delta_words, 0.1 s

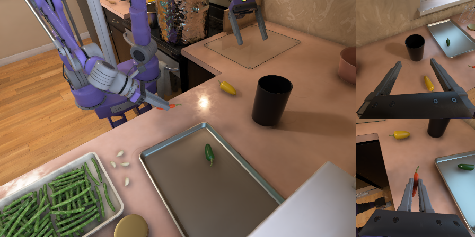R -86 510 586, 72 69 13, 18 0 -98, 12. L 225 340 707, 21 64 -74, -96 0 -27, 80. Camera 570, -6 70 71, 100 8 0

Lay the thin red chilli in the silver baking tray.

R up 2 tipaway 0 close 4 L right 0
